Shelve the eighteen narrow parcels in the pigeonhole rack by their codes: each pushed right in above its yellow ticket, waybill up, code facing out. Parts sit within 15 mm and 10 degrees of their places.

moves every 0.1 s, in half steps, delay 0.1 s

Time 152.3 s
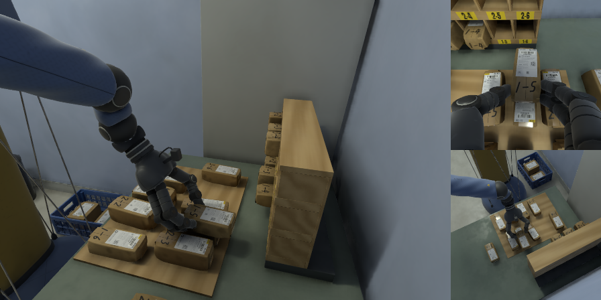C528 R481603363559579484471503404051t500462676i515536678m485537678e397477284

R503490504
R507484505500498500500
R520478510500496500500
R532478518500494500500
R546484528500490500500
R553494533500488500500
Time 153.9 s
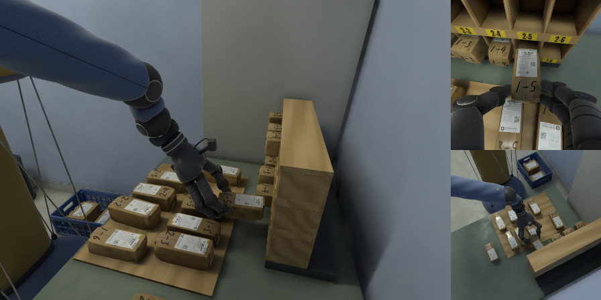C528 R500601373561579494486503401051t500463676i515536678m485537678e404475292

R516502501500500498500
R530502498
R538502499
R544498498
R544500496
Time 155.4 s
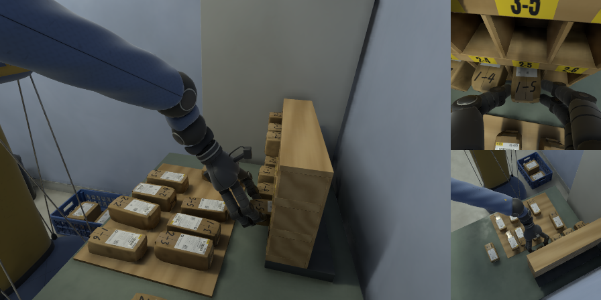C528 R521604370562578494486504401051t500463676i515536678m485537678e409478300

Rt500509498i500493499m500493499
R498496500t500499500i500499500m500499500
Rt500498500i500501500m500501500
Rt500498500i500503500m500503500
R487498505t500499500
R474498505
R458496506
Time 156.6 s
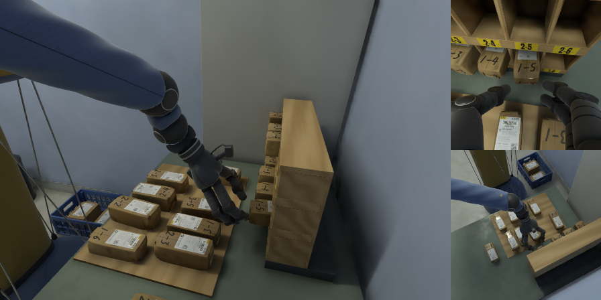C528 R510604372562578494486504401057t500460676i515539678m485539678e406477295

R502508524496508499500t500505500i500494500m500494500
R503510528494508499500t500511500i500488500m500489500
R505506526493508497500t500510501i500489501m500489501
R504502520t500511500i500489500m500489500
R504500509498504498500t500502500i500497500m500498500
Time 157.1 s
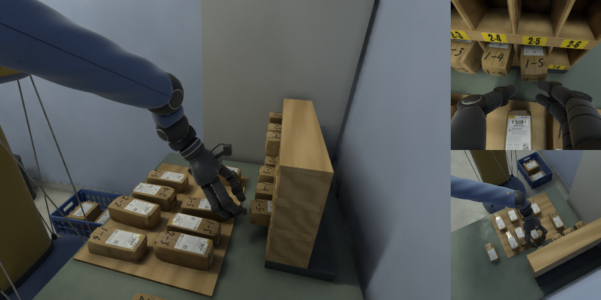C528 R510606376562577487480500402034t500472676i515528678m485529678e411481303

R507498505t500508497i500493497m500494498
R511498504t500501500i500499500m500499500
R517496505t500507498i500494499m500494499
R519498505t500510497i500491498m500491498
R517498505t500515494i500488496m500488496
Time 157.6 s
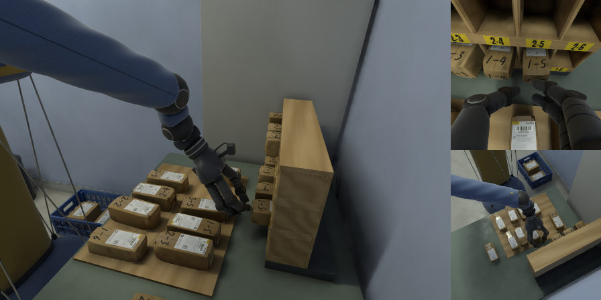C528 R513606378563577486478500402020t500479675i515521677m485522677e412482306

R513496506t500511496i500490497m500491497
R509496504t500490504i500507503m500506503
R505496503i500511504
Ri500512504
Ri500510503m500503501
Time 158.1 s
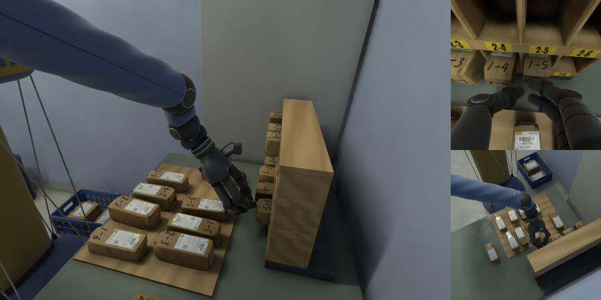C528 R516607378563577486478500402011t500482675i515514676m485517677e414482308

hold
R498498502i500508503m500501500
R490490502i500508503
R478482502t500497501i500509502m500502500
R456468502i500502500
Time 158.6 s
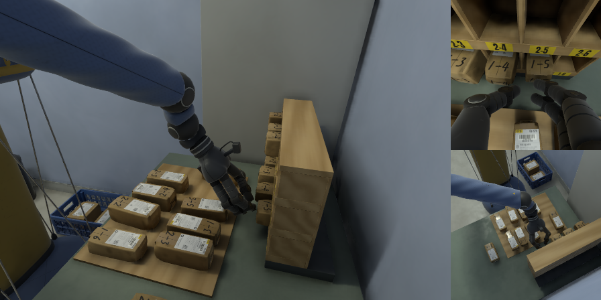C528 R515606379563577486478500402022t500478676i515525680m485521678e413482307

R437458502t500498500i500498499m500502500e484476470
R424458496e479476463
R419466491i500497499e476482460
R413480482e471490453
R414484475
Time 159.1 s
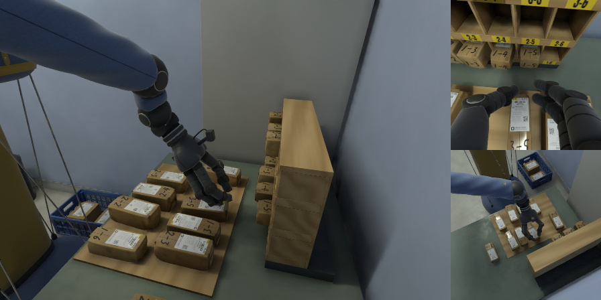C528 R498597377563576486478500402025t500476676i515524679m485523678e409476299

R413486471
R409488470
R409488470
R409488470t500498500i500502500m500502500
R409494472
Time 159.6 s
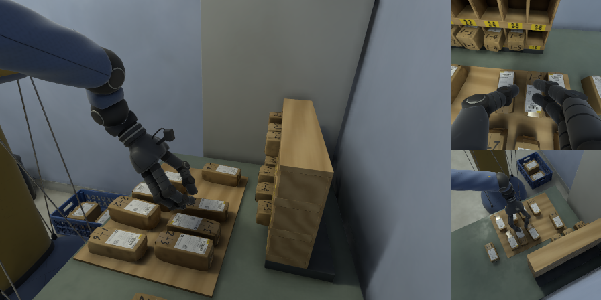C528 R475594369563576486478500402025t500476676i515523678m485523678e399474286

R410500474500500502500t500496500i500504500m500504500e458500459
R410510478t500495500i500505500m500505500e458504463
R413514480i500503500m500504500
R411516480498500502500t500493500i500506500m500507500
R410520478499500504500t500497500i500504500m500504500
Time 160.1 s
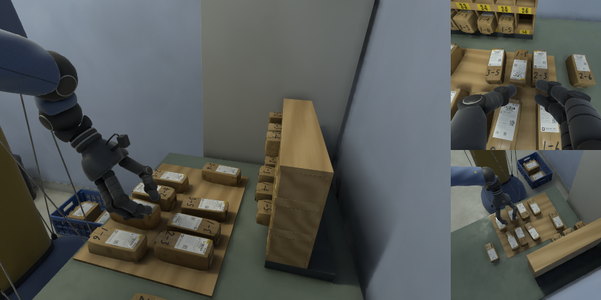C528 R452596362563577486478500402036t500470677i515528678m485529678e388475275

R411520480t500492500i500508500m500508500
R409520480500500502500t500497500i500504500m500503500
R413516482500500502500t500492500i500508500m500508500e441510458
R419514483t500497500i500503500m500503500e441506458
R439510487500500502500t500494500i500507500m500507500e435518459
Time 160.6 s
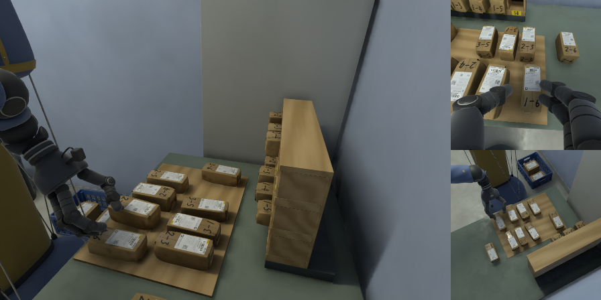C528 R429602356561578486479500402054t500461677i515537679m485537678e376480266

R458506494t500496500e434530462
R482500499e454520474
Re477506486
R499496504
hold
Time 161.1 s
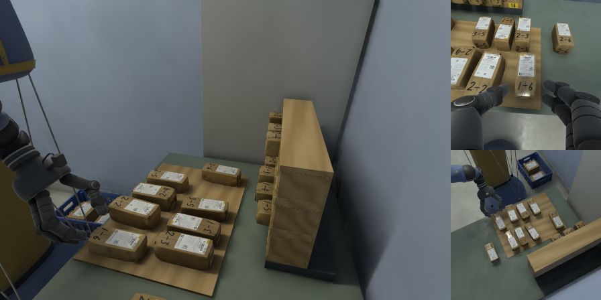C528 R422604354560579487479500402063t500457677i515542678m485542678e366485259

hold
hold
R499494504
hold
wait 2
R503508504
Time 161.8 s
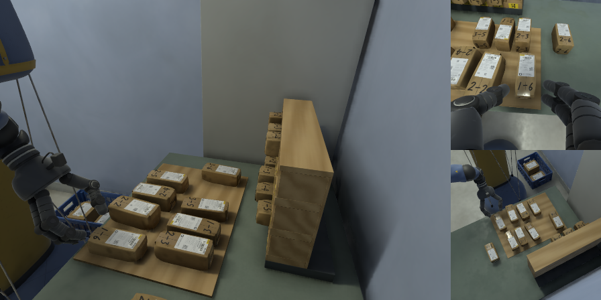C528 R422603354560579487479500402063t500457677i515543678m485542678e365485259

R507520503i500499500m500499500
R510532500
R512536500
R511534502
R509528502
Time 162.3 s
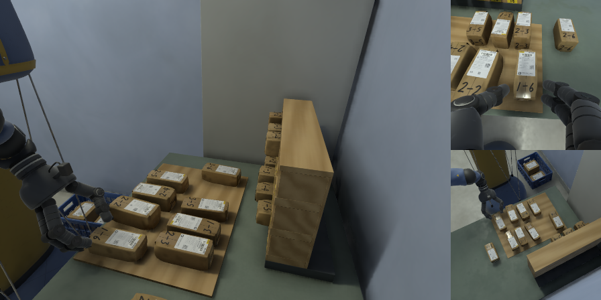C528 R424610354560579486478499402063t500456677i515542678m485542678e365487260

R509518502
R504510501
R500504502
hold
hold
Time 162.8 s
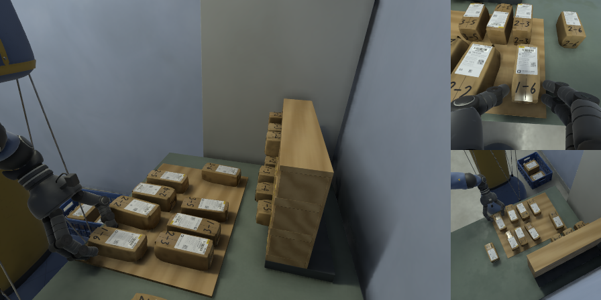C528 R425615353560579486479500402063t500456677i515542678m485542678e366489261

Rt500504500i500495500m500495500
Rt500512500i500488500m500488500
Rt500505499i500496499m500496499
Rt500502500i500497500m500497500
Rt500505499i500495499m500495499
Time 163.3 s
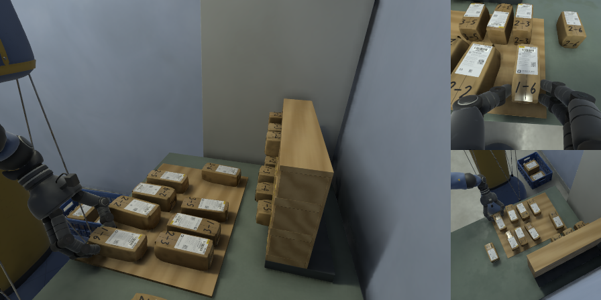C528 R425615353560579487479500402052t500462677i515536678m485536678e366489261

Rt500513497i500489498m500490498
Rt500519495i500485496m500485496
hold
Rt500518495
Ri500486497
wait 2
R500488502
R502478502
R502464502
R503452504
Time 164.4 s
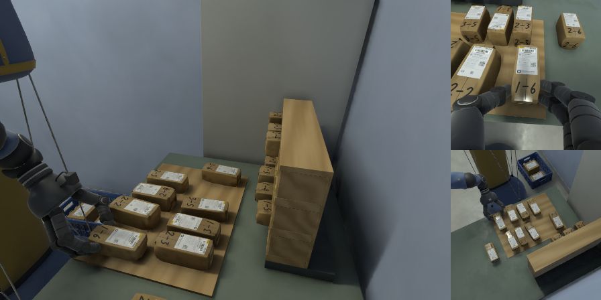C528 R426614353560579487479500402048t500463676i515534678m485534678e365488260

R503444504
R507444503
R525450501
R547458501e527470511
R569474501e536474518
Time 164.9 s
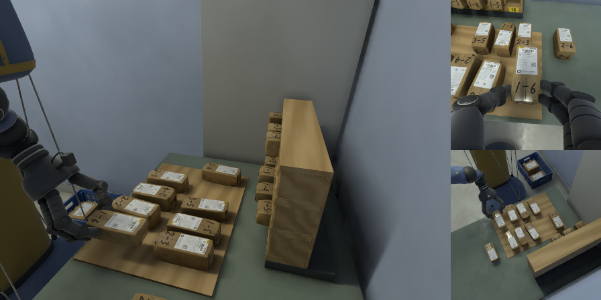C528 R429601353560579487479500402048t500463676i515534678m485534678e366483259

R586482502e537480522
R592488503e535486522
R594486505e532484520
R590490503500500500500
R584492505
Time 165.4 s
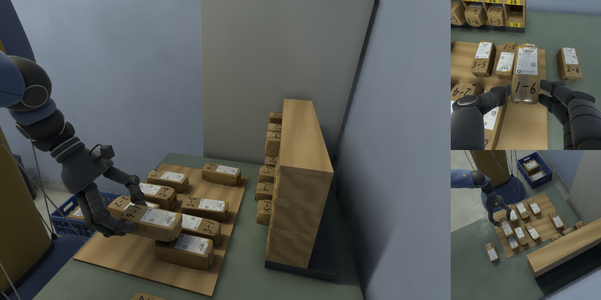C528 R450597353560579487479500402048t500463676i515534678m485534678e376478265

R578496506500498502500
R574500506500496502500
R571504507500496502500
R569506507500496502500
R571504507500494502500e524498522
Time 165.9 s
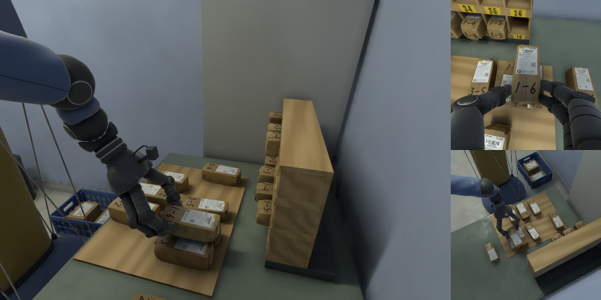C528 R471598354558580488481500402048t500463676i515534678m485534678e384477271

R570504505500494502500e524496522
R568504506e525502524
R562504505500496502500e522506522
R546502506e517504517
R529498503
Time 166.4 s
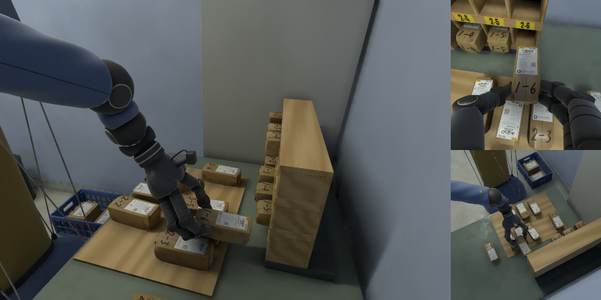C528 R490601355557582491485499401048t500463676i515534678m485534678e391477278

R513498502
hold
hold
hold
hold
hold
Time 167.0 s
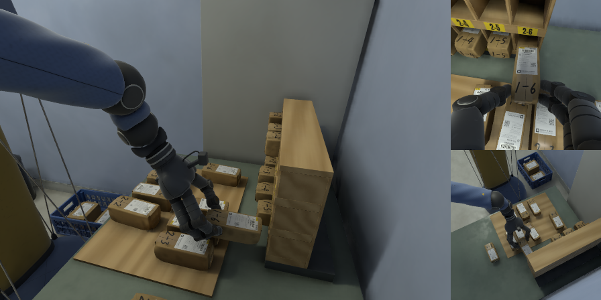C528 R494601355557582491485500401048t500463676i515534678m485534678e393477280

hold
R498498502
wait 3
R506496501500498498500
R518498499499498496500
R532500496501498494500
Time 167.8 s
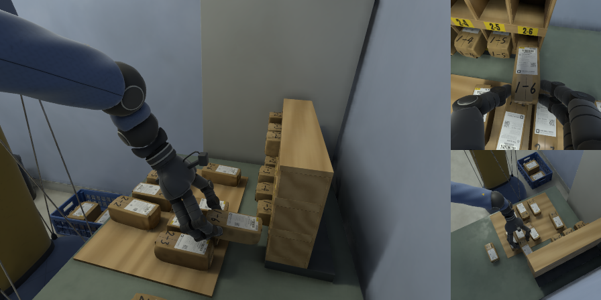C528 R495601355557582491486500401048t500463676i515534678m485534678e393477280

R540502497500500492500
R544504496499500492500
R546506495499500494500
R546506495499500494500
R542504496499500494500
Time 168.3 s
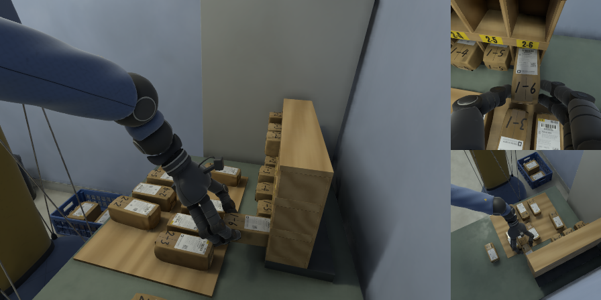C528 R505603354561579491486500401048t500463676i515534678m485534678e395479283

R536504497
R530502496
R520500498
R512500500
R505498503
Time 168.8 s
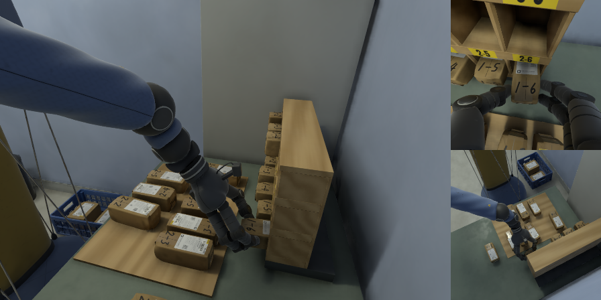C528 R515605352563578491486500401048t500463676i515534678m485534678e398481286

hold
R500496502
hold
hold
hold
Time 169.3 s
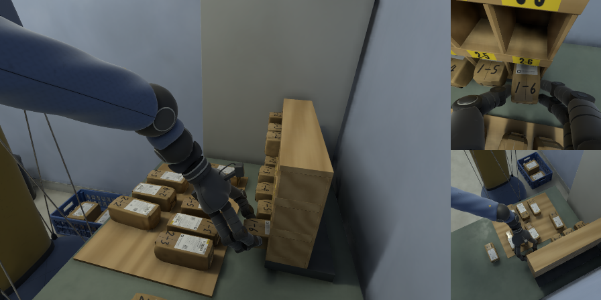C528 R516605352563577491486500401048t500463676i515534678m485534678e398481287

R498498502t500509498i500493498m500493499
Rt500499500i500499500m500499500
Rt500498500i500502500m500501500
Rt500498500i500503500m500503500
Rt500498500
Rt500499500
R493496503t500499500
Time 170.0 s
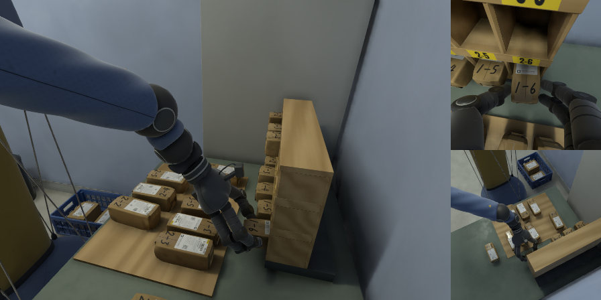C528 R516605352563577491486500401054t500461676i515537678m485537678e398481287

R480496504
R465496507
R451498509i500501500m500501500
R450498507
R458498506
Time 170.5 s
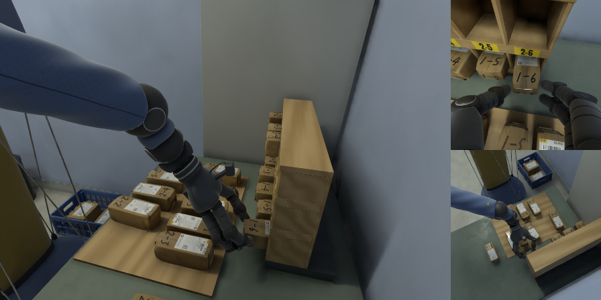C528 R509605353563577491486500401055t500460676i515538678m485537678e396481284

R473496509i500499500m500499500
R488498514500502500500t500505499i500495499m500496499
R502500520500506500500t500503500i500497500m500497500
R507504525500510498500t500511500i500489500m500489500
R505504528500510498500t500510501i500489501m500489501e526512530
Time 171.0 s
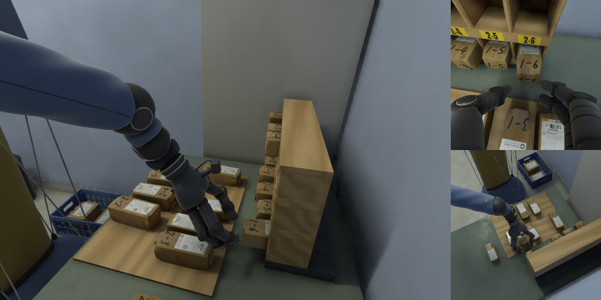C528 R504605355563577490484500401050t500463676i515535678m485536678e395482283

R502502522500508500500t500511500i500488500m500489500e521510525
R503498514500506500500t500501500i500498500m500499500
R503496506t500506498i500495498m500495498
R507498503t500503500i500496500m500496500
R511496504
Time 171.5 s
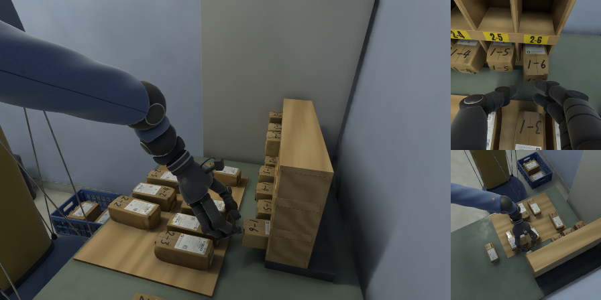C528 R505606359563577486478501402030t500473676i515525678m485525678e399484288

R516498507t500502501
R516498507t500503499i500497499m500498499
R514496508t500510496i500492497m500492497
R510496508t500515495i500488496m500488496
R505496507t500511496i500491497m500491497
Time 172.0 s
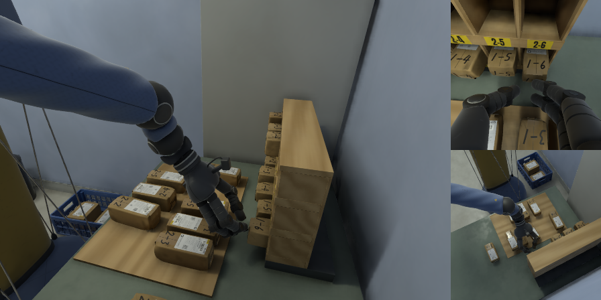C528 R509607360563577486478500402017t500479675i515518677m485519677e401484290

Rt500493504i500507503m500505503
R502496502i500512504
Rt500490504i500514505m500508503
Ri500512504
Ri500510504
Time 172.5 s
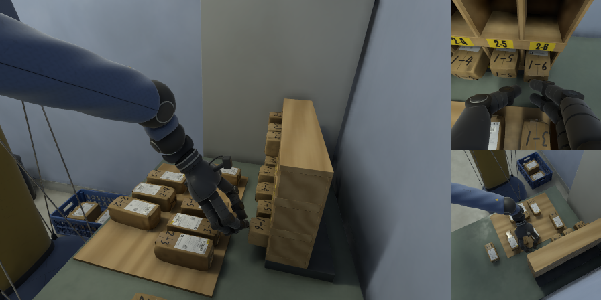C528 R510606361563577486478500402017t500479677i515518677m485519678e402485291

Rm500501500
R500496498t500498500i500510503m500503500
R493490495
R484486493500500502500t500494500i500514502m500506500
R479482494505498505500i500512501
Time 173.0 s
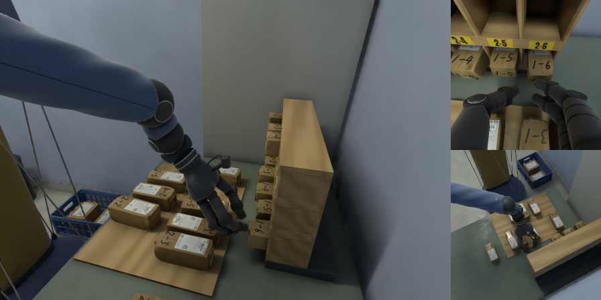C528 R509606361563577486478500402025t500477676i515527680m485522678e401484290

R479486494510498512500t500492500i500505499m500507500
R490492490518496519500i500499498m500506500
R498498488521496527500t500492500i500500498m500508500
R502500489524496528500
R502500487526496528500t500493500i500505500m500507500
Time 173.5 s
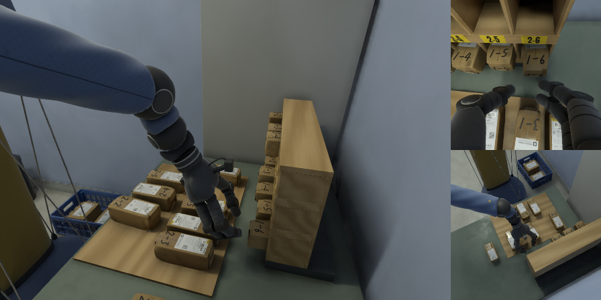C528 R506604358550586498480510403044t500466677i515533678m485532678e397482285

R502500487526494528500t500495500i500505500m500506500
R500500488526494528500t500493500i500507500m500507500
R502502489526496528500t500494500i500506500m500506500
R500506488521496527500t500494500i500506500m500506500
R497510493516496519500t500496500
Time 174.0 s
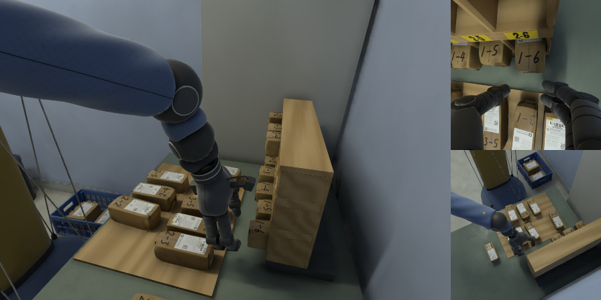C528 R506606355528594520479527406061t500457677i515541678m485541678e396482284

R490510500510498512500
R480508504
R473502507
R469500508
R469498508m500501500
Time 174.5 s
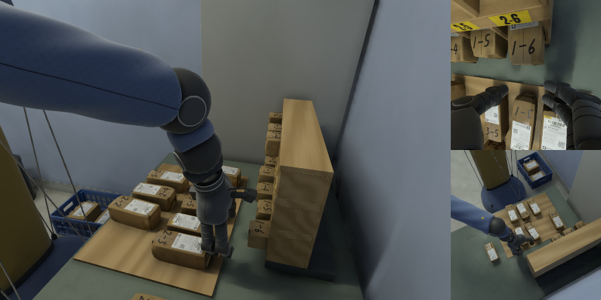C528 R502609355520594527478531408067t500454676i515544678m485544678e396484285

R469498510
R473498509
R479498506
R487498505
hold
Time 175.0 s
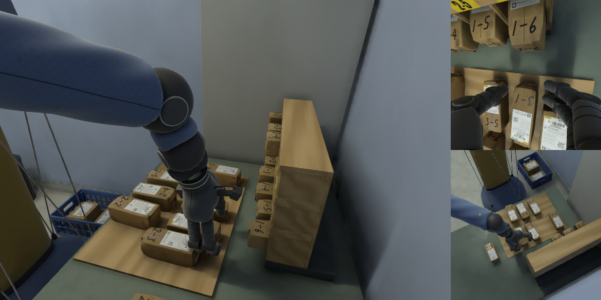C528 R495609357521594527478531407067t500454676i515544678m485544678e393484281

R496496503
hold
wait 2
R502492502
R504484501
R503470504
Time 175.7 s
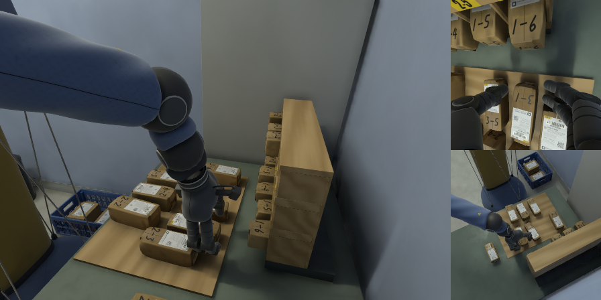C528 R495608357520594527478531408067t500454676i515544678m485544678e393484281

R497460505
R486450511498500498500
R472448515t500498500i500502500m500502500
R453456521493502495500e482474479
R434470527488504490500t500496500i500504500m500504500e479480477
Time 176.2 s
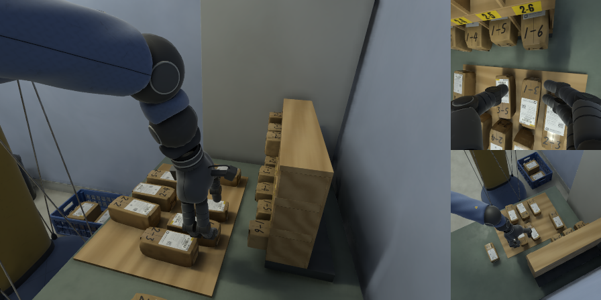C528 R492598358522594525478530407069t500454676i515545678m485545678e391479278

R415486536481506485500m500503500
R406496540479506484500t500496500i500504500m500504500
R404498542479506484500t500497500i500504500
R404500540479506484500t500496500i500504500m500504500
R404502540476508482500i500504500
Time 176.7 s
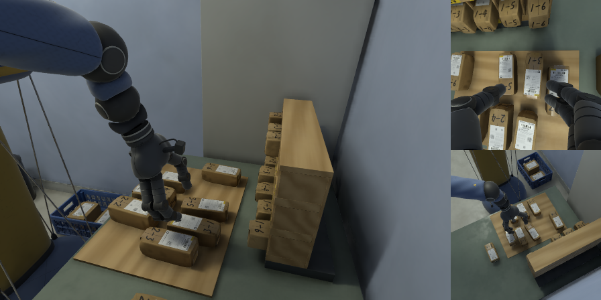C528 R470595367536593508476517404078t500449676i515550678m485550678e387476273

R404502542476508482500t500496500i500504500m500504500e537508536
R404504542477508484500m500504500e553510553
R405504538479508484500t500496500i500504500m500504500e562514570
R407510536481506483500m500503500e568524581
R410516531483506485500t500497500i500503500m500503500e577528595
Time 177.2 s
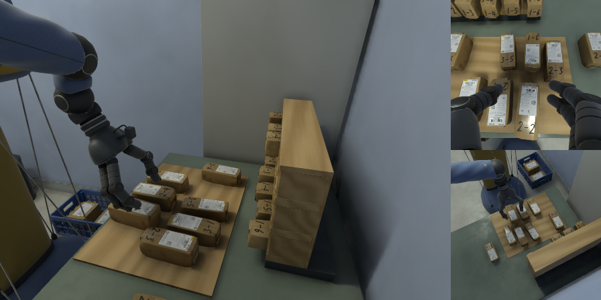C528 R446596376550586489472504404088t500444676i515555678m485555678e396478283

R429516523488506488500i500502500e573516594
R448514516492504491500t500498500i500502500e561496584
R459512512495504493500e558478583
R461512511495502495500e564460604
R463508511495502495500m500501500e573444627
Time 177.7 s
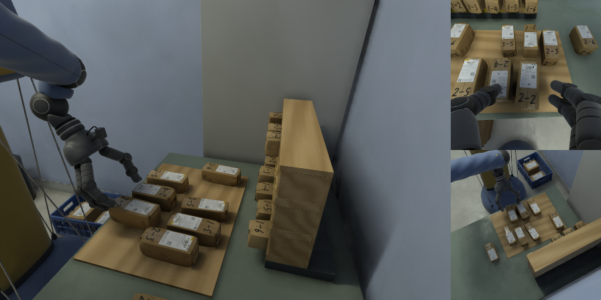C528 R431600380558580483470501405093t500441677i515557678m485557678e412480305

R467508508495504495500e570442637
R472506505495504497500e553450632
R482502503496502499500e532466584
R492502500496502501500e508490531
hold
